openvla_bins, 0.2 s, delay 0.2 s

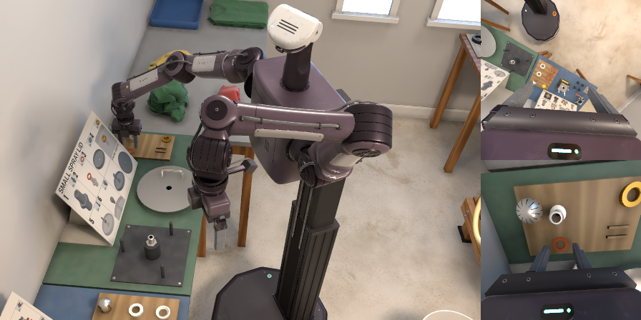R -459 -65 2089, -5 72 69, 100 7 0, 46. L -66 138 1105, -5 72 69, 36 66 -66, 110. Base. Camera 1476, 5 -72 -69

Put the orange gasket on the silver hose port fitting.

128 128 128 128 128 128 108 128 128 128 128 128 128 255 128 128 128
